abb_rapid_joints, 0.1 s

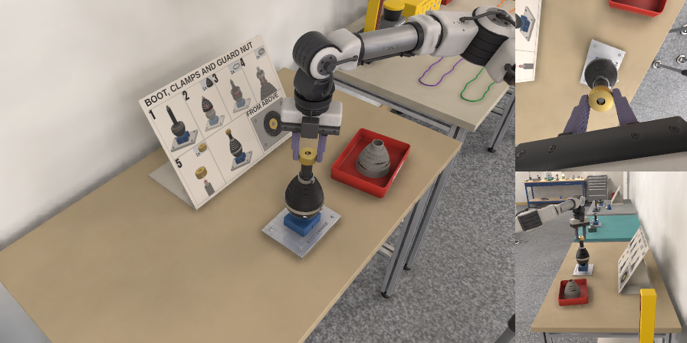R joints 56 105 -86 92 -74 93 -56, 772 -76 1073, 0 0 -100, -100 -6 0, 37. Torso joints 687. Base. Camera 723 601 1674, 16 -70 -69, -98 -21 -2
MoveAbsJ [55.6,105.5,-86.1,91.6,-74.3,93.1,-56.4], vmax, fine, tool0;
g_MoveTo 37.2;
Set_torso [687.1];
Set_base [0.0,0.0,0.0];

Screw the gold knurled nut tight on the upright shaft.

MoveAbsJ [55.8,107.6,-88.1,91.6,-72.4,91.0,-28.6], vmax, fine, tool0;
g_MoveTo 27.5;
Set_base [-0.1,-0.1,0.0];
